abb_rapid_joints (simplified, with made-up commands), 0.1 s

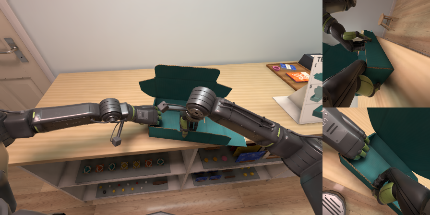R joints 65 20 -71 106 51 -97 64, 432 -9 903, -28 -6 -96, 94 19 -28, 0, tips 16 40 122, 22 54 125, 5 53 124, -12 50 121, -27 53 110. L joints 64 58 -84 115 -122 31 151, 486 139 876, 55 0 -83, -11 99 -7, 5, tips 14 -39 123, 21 -58 124, 4 -59 125, -13 -61 121, -28 -62 110. Torso joints 412. Base. Head 12 46. Camera 100 18 1382, 68 14 -72, 20 -98 0
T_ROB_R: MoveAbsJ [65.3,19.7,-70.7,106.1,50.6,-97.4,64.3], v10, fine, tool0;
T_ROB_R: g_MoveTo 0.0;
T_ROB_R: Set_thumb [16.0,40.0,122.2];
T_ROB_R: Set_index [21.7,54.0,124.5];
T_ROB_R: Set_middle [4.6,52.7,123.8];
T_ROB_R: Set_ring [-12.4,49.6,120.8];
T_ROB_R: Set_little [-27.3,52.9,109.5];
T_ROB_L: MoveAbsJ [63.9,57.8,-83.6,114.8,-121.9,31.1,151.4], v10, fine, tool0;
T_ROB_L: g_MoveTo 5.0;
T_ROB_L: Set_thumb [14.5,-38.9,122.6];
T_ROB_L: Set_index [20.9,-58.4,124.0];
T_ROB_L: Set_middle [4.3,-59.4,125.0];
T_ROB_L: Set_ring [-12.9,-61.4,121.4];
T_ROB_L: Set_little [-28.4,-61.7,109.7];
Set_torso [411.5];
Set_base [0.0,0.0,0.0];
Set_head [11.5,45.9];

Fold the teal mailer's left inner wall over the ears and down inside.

T_ROB_R: MoveAbsJ [65.1,19.6,-70.8,105.7,50.8,-97.1,64.1], v20, fine, tool0;
T_ROB_R: Set_thumb [17.0,64.9,110.2];
T_ROB_R: Set_index [20.2,39.6,118.1];
T_ROB_R: Set_middle [4.4,47.5,121.6];
T_ROB_R: Set_ring [-11.7,48.1,120.0];
T_ROB_R: Set_little [-27.2,53.4,109.5];
T_ROB_L: MoveAbsJ [63.3,57.4,-84.0,113.9,-121.7,30.6,151.1], v50, fine, tool0;
T_ROB_L: g_MoveTo 0.4;
T_ROB_L: Set_thumb [18.6,-50.0,118.7];
T_ROB_L: Set_index [20.8,-56.3,123.9];
T_ROB_L: Set_middle [4.4,-56.5,124.0];
T_ROB_L: Set_ring [-12.7,-59.8,120.7];
T_ROB_L: Set_little [-27.7,-59.2,109.3];
Set_base [0.0,-0.1,0.0];
